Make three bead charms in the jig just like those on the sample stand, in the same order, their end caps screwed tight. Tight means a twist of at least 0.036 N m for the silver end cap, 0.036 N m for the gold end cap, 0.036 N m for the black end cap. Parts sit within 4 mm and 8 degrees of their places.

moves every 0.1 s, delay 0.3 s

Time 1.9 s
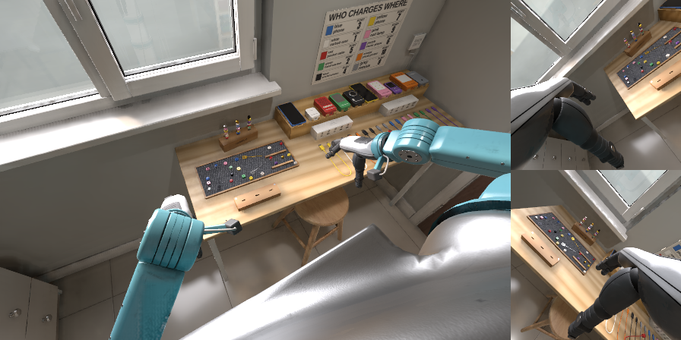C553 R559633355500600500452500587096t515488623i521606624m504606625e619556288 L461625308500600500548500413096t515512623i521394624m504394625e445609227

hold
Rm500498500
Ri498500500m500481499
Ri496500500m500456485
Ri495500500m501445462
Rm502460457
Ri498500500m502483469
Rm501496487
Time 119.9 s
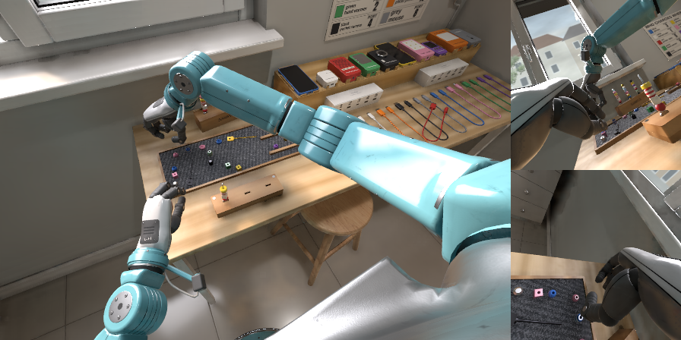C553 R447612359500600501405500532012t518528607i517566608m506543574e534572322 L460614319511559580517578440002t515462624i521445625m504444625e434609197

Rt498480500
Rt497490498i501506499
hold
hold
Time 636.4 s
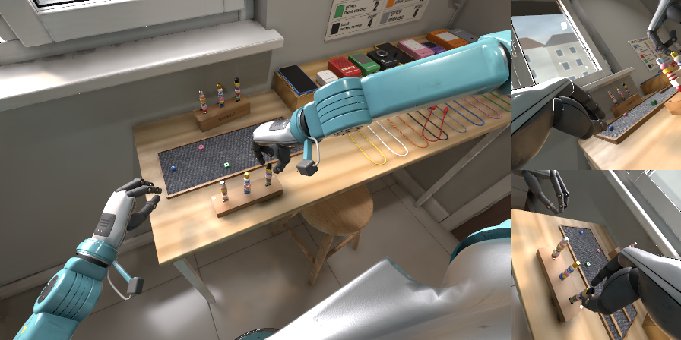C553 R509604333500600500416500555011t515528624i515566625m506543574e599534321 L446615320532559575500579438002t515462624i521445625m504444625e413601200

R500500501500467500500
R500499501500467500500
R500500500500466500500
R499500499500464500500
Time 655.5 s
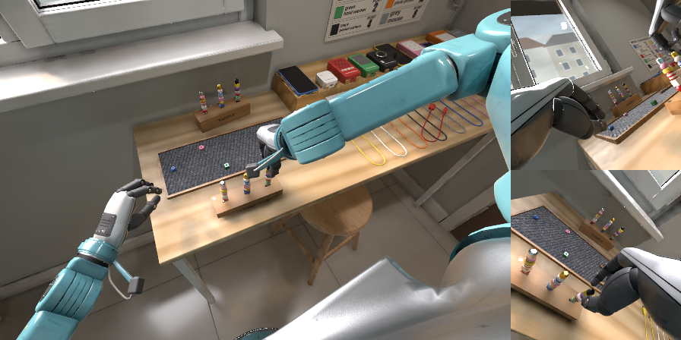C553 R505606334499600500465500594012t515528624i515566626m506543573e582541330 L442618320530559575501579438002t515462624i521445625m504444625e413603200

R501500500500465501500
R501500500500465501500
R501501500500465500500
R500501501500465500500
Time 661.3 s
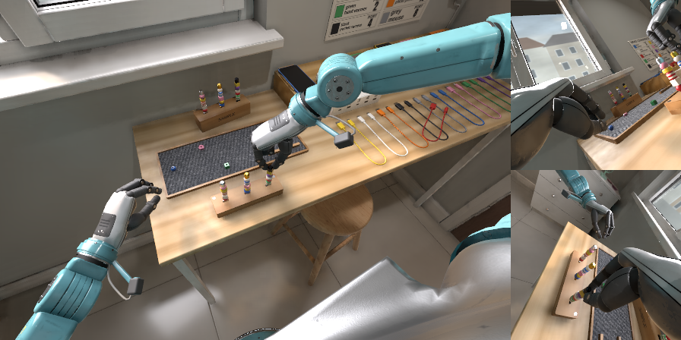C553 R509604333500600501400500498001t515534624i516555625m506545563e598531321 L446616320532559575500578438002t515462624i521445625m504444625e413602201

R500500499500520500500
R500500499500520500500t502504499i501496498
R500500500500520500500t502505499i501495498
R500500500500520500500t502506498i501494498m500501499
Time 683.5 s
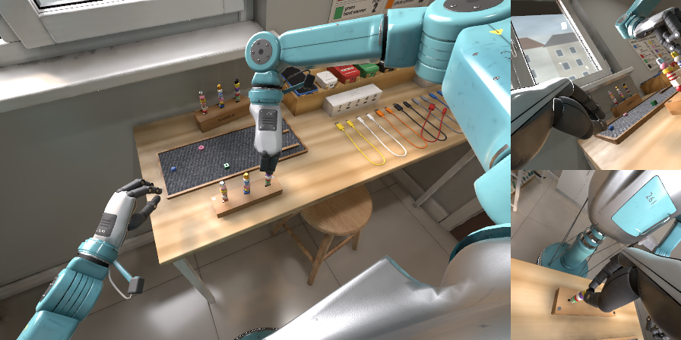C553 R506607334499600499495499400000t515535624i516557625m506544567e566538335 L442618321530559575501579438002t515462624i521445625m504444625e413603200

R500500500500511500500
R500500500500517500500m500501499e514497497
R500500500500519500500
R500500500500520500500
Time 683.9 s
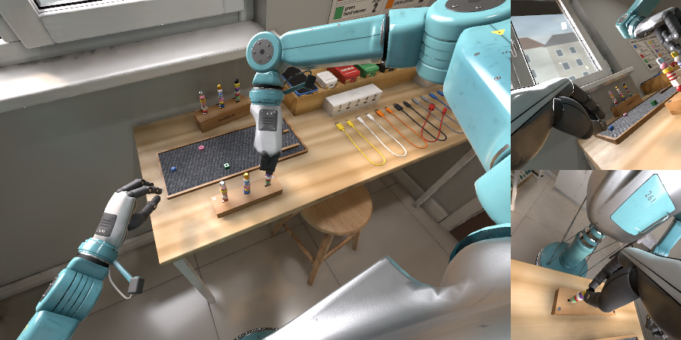C553 R506607334499600499491499400000t515535624i516557625m506544564e566539335 L442618321530559575501579438002t515462624i521445625m504444625e413603200

R500500501500520500500t502510497i501492497
R500500501500515500500
R500500500500507500500t503510497
Ri501491497
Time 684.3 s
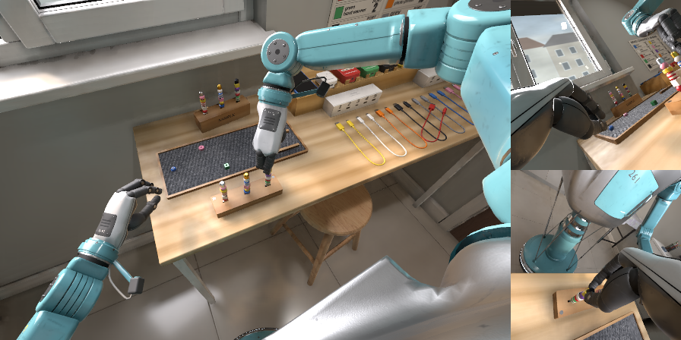C553 R506607334500600499464499407001t514535624i516557625m506545563e572538334 L442618321530559575501579438002t515462624i521445625m504444625e413603200

hold
hold
R500500500500507500500
R500500500500513500500
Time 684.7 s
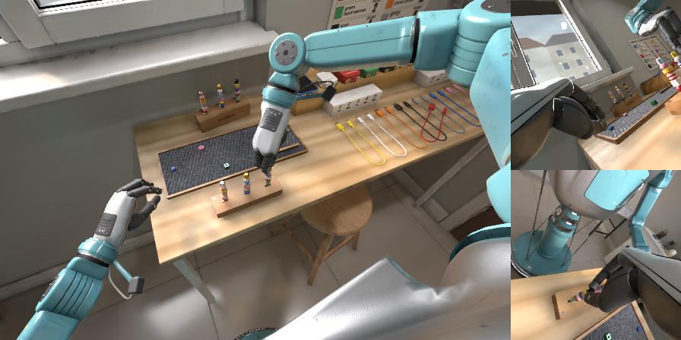C553 R506607334500600500455499411001t514535624i516557625m506545563e576538333 L442618321530559575501579438002t515462624i521445625m504444625e413603200

R501500500500516500500e514497495
R501500500500516501500
R500500500500516501500
R500499500500515500500
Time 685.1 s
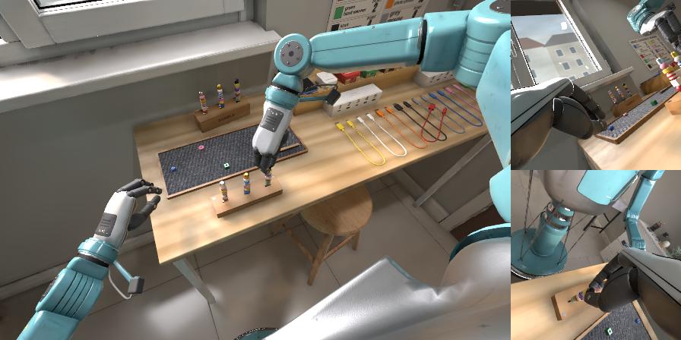C553 R506607334500600500445499416001t514535624i516557625m506545563e578538332 L442618321530559575501579438002t515462624i521445625m504444625e413603200

R500499500500510500500
Rt504510497
hold
hold
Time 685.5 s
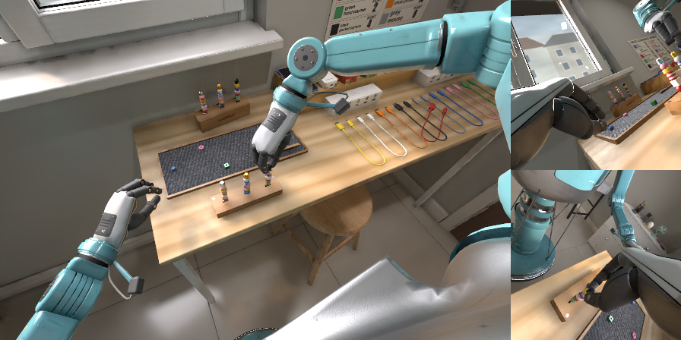C553 R506606334499600500428499430001t514535624i516557625m506545563e584537330 L442618320530559575501579438002t515462624i521445625m504444625e412603200

hold
hold
hold
hold
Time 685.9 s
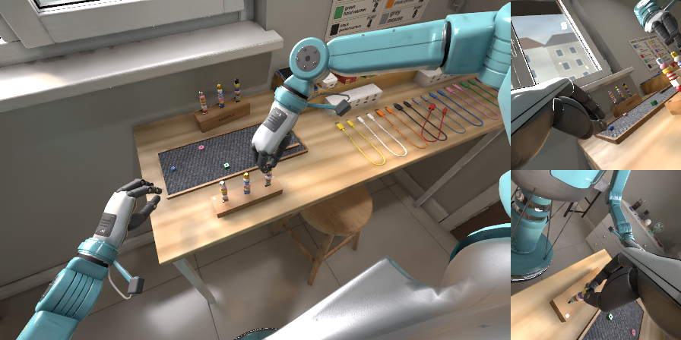C553 R506606334499600500427499431001t515535624i516557625m506545563e585537330 L442618320530559575501579438002t515462624i521445625m504444625e412603200

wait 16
Rt502505499i501496499
Rt499500500i500499500
Rt500499500i500501500
Rt500498500i499501500
Rt501498500i500502500
Rt501498500i500503500
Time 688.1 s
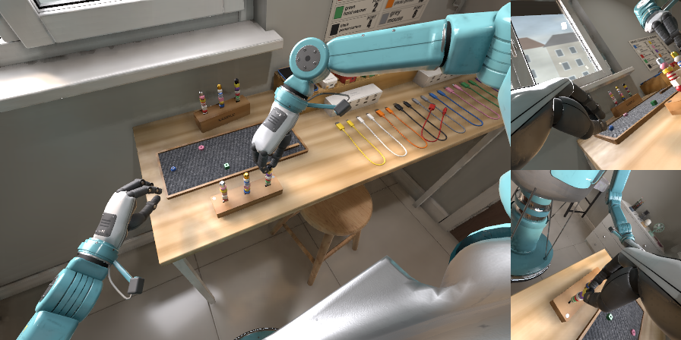C553 R506606334499600500427499431002t515535624i516558625m506545563e585537330 L442618320530559575501579438002t515462624i521445625m504444625e412603200

Rt501497500i500504500m500500501
Rt500497500i499505500m500501504
Rm500500505
Rt499498500m500499504
R500500500500497500500i500501500m500497505
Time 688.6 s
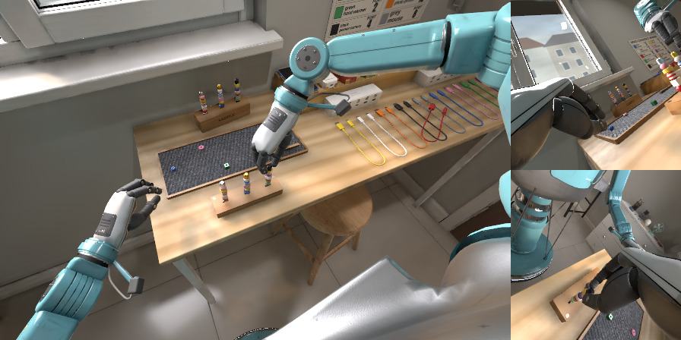C553 R506606334499600500427499431007t516531624i516561625m506545563e585537330 L442618320530559575501579438002t515462624i521445625m504444625e412603200

R500500501500493500500t500499500m500498505
R500500501500487500500
R500499501500480500500m500500502e483499507
R500499500500474500500m500501502
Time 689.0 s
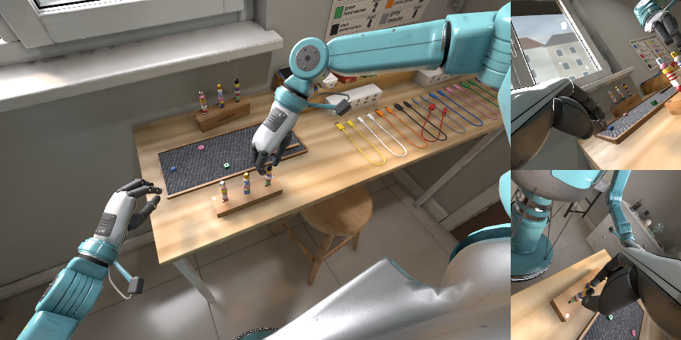C553 R506606334499600500427499431011t515529624i515565625m506544568e584537330 L442618320530559575501579438002t515462624i521445625m504444625e412603200

R500500500500471500500
R500501500500470500500
R500500500500472500500e474498507
R500500500501477499500m500500501
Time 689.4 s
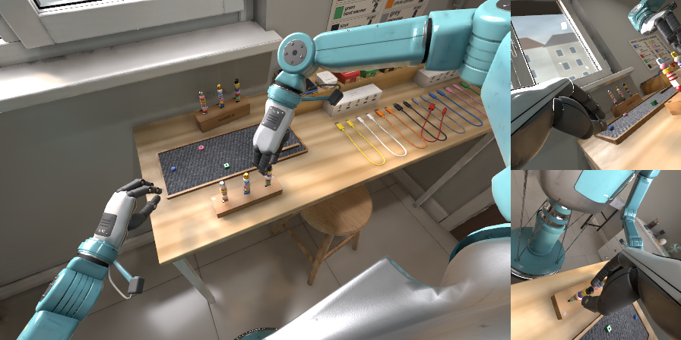C553 R506606334499600500449499414011t515528624i515566625m506543573e578537332 L442618321530559575501579438002t515462624i521445625m504444625e413603200

R500500500501483499500
R500500500500489500500
R500500500
hold
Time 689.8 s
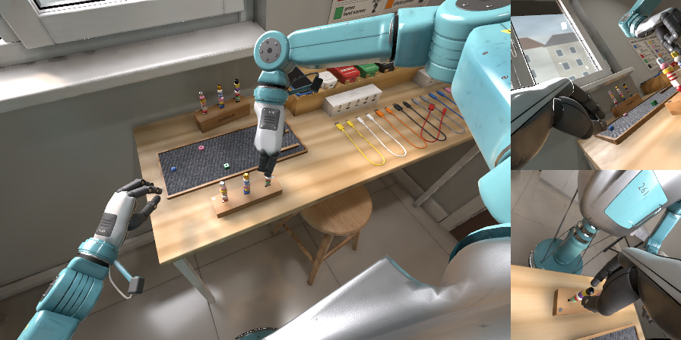C553 R506607334499600499486499401011t515528624i515566625m506543574e568538335 L442618321530559575501579438002t515462624i521445625m504444625e413603200

hold
hold
R499500500
R499500499t500502500i500498500
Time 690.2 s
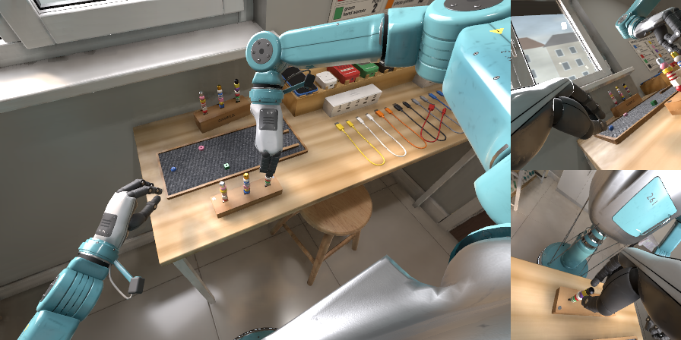C553 R506607334499600499496499400011t515528624i515566625m506543574e566538335 L442618321530559575501579438002t515462624i521445625m504444625e413603200

Rt500504500i500496500
hold
Rt500504500i500496500
Rt500503500i501496500
Rt500503500i501496500
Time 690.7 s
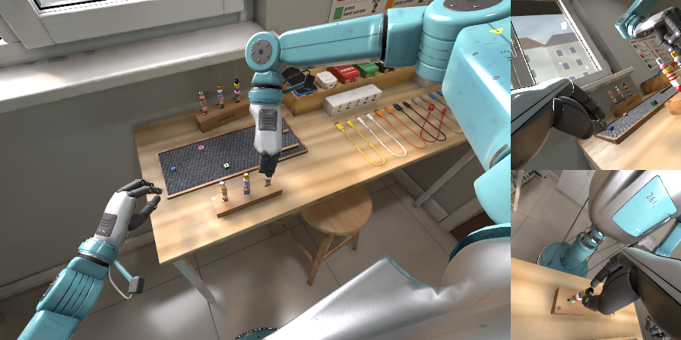C553 R505607334499600499495499400008t515531624i515563625m506543574e565538335 L442618321530559575501579438002t515462624i521445625m504444625e413603200

Rt499503500i500496500
Rt500501500i500498500
Rt501506498i501494498m500500499
Rt501513496i502487495m500500497
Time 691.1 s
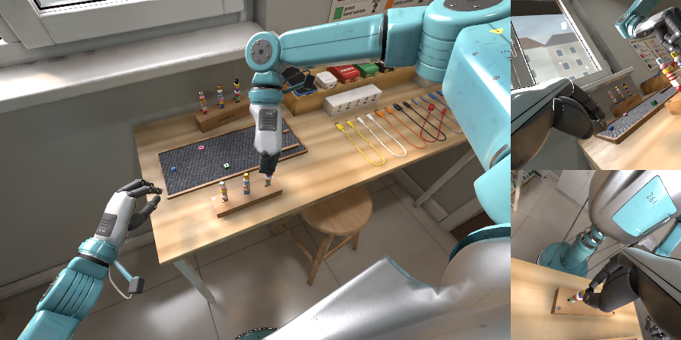C553 R505607334499600499495499400002t515534624i516559625m506543574e566538335 L442618321530559575501579438002t515462624i521445625m504444625e413603200

R500501500500502500500t502518493i503482492
R500500500500512500500m500500497
R500500500500525500500t502519493i503483493m500500497
R501500500500537499500m500500497e532498492
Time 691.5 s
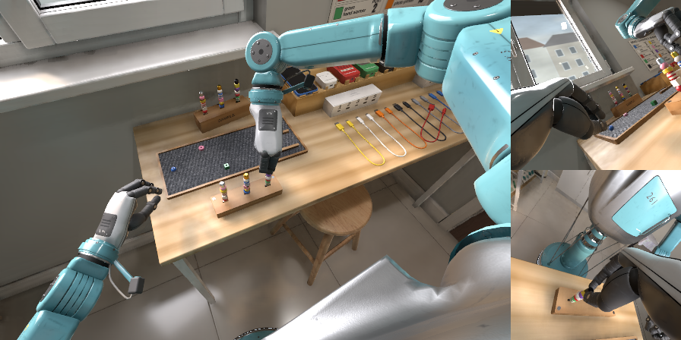C553 R505607334499600499495499400000t515535624i516557625m506543573e566538335 L442618321530559575501579438002t515462624i521445625m504444625e413603200

R501500500500543500500m500500497
R501499500499539500500m500500497
R501500500499529500500
R500500499500515500500t504518493m500500497
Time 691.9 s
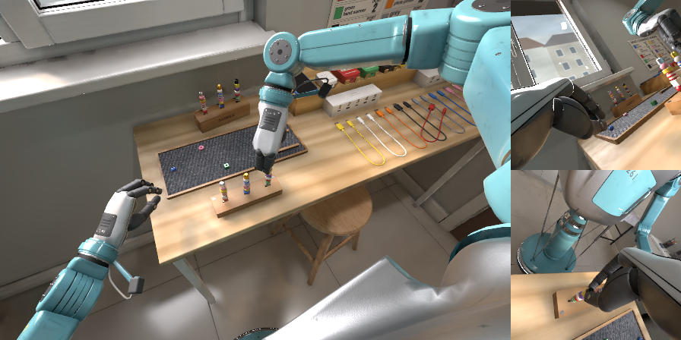C553 R506607334500600500457500410000t514536624i516556625m506544569e573538334 L442618321530559575501579438002t515462624i521445625m504444625e413603200

R500500499500505501500
R500500500m500500497e501497500
hold
hold
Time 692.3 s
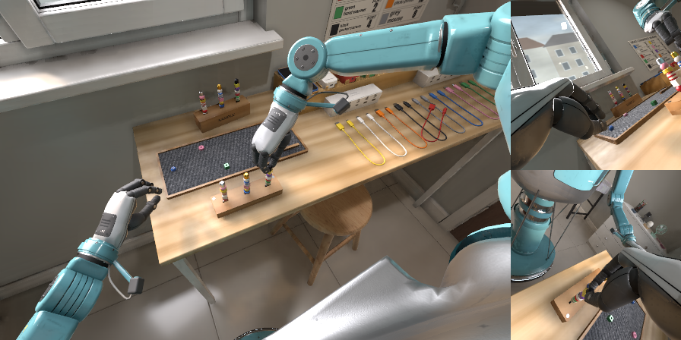C553 R506606334499600500429499430000t514536624i516556625m507544566e584538330 L442618320530559575501579438002t515462624i521445625m504444625e412603200

Rm500501499
hold
Rt502509497i501491497
Rt500499500i500499500m500499501
Ri500501500
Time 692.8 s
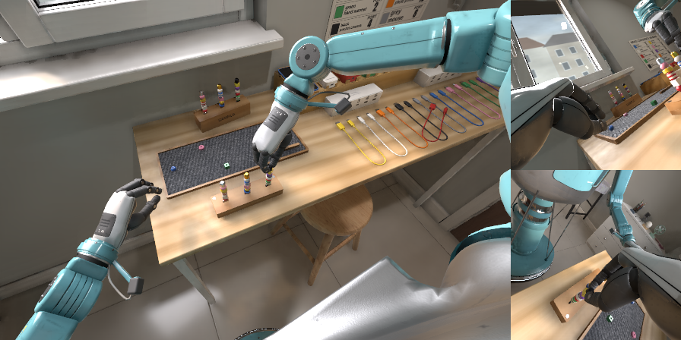C553 R509604333499600499428499431000t514536624i516557625m507544563e587535328 L445616321532559575500579438002t515462624i521445625m504444625e413601201

Rt500499500i500502500
Rt501499500i500502500
Rt501498500i500502500
Rt501495500i500506500m500500502
Ri499505500m500500507
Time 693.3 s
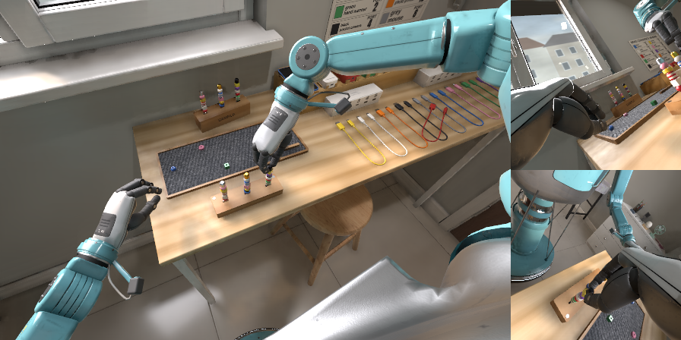C553 R509604333499600499428499431003t514534624i516559625m507544564e587535328 L445616321531559575500579438002t515462624i521445625m504444625e413601201

Ri499504500
Rm500500503
Ri500501500m500500502
Rm500500502
